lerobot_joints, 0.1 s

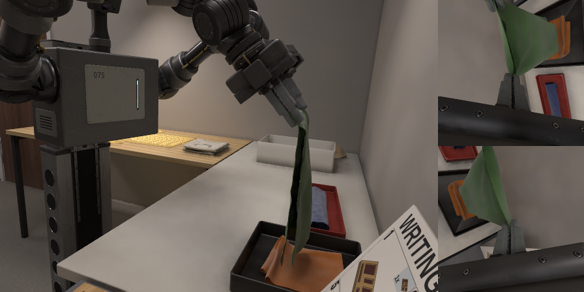R joints 119 16 -109 73 -53 6 49, 742 -98 1107, 60 27 -76, 75 16 64, 3. L joints 124 2 -111 74 -63 0 57, 707 22 1119, 66 -9 -75, -71 27 -65, 2. Torso joints 656. Base. Camera 916 -581 1161, -54 81 -22, 82 57 5
{"right_j1.pos": 118.8, "right_j2.pos": 16.1, "right_j3.pos": -109.4, "right_j4.pos": 73.1, "right_j5.pos": -53.0, "right_j6.pos": 5.8, "right_j7.pos": 48.9, "right_grip.pos": 2, "left_j1.pos": 123.6, "left_j2.pos": 1.9, "left_j3.pos": -111.0, "left_j4.pos": 74.0, "left_j5.pos": -62.6, "left_j6.pos": -0.3, "left_j7.pos": 57.4, "left_grip.pos": 2, "t1.pos": 655.7, "forward.pos": 0.0, "left.pos": 0.0, "turn_left.pos": 0.0}

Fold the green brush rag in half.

{"right_j1.pos": 119.5, "right_j2.pos": 17.3, "right_j3.pos": -108.7, "right_j4.pos": 76.3, "right_j5.pos": -54.5, "right_j6.pos": 5.3, "right_j7.pos": 50.3, "right_grip.pos": 0, "left_j1.pos": 124.7, "left_j2.pos": 2.3, "left_j3.pos": -110.6, "left_j4.pos": 77.1, "left_j5.pos": -63.5, "left_j6.pos": -0.5, "left_j7.pos": 59.8, "left_grip.pos": 0, "t1.pos": 655.1, "forward.pos": 0.0, "left.pos": 0.0, "turn_left.pos": 0.0}
